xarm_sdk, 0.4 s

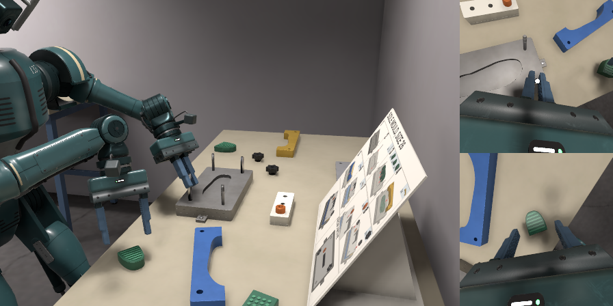R 494 -132 62, 26 -24 -93, -67 -74 0, 72. L 520 108 81, 54 -24 -81, -40 -92 1, 9. Base. Camera 957 -749 484, -34 88 -33, 93 36 -2
right.set_servo_cartesian([494.0, -132.5, 62.1, 179.8, -20.8, -42.0])
right.set_gripper_position(556)
left.set_servo_cartesian([519.6, 107.9, 80.9, 179.5, -36.4, -23.2])
left.set_gripper_position(67)
base.move(0.0, 0.0, 0.0)

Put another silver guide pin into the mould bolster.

left.set_servo_cartesian([519.5, 107.8, 62.4, 179.5, -36.4, -23.2])
left.set_gripper_position(0)
